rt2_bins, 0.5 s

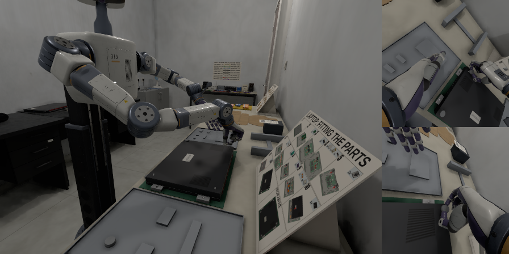R 600 154 35, 1 2 -100, 49 87 2, 9, tips 17 30 107, 18 63 108, 6 45 63, -10 43 56, -22 42 51. L 466 257 111, 30 -81 -50, -54 -58 61, 30, tips 56 -104 74, 27 -143 97, 4 -154 102, -18 -145 97, -40 -123 85. Base. Camera 688 -690 380, -31 90 -30, 94 33 3

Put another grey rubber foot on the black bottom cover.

0 128 129 125 128 128 128 255 128 128 128 128 128 128 128 128 128 128 128 128 128 128 128 128 128 128 128 128 128 177 128 128 128 128 128 128 128 128 128 128 128 128 128 128 128 128 128 128
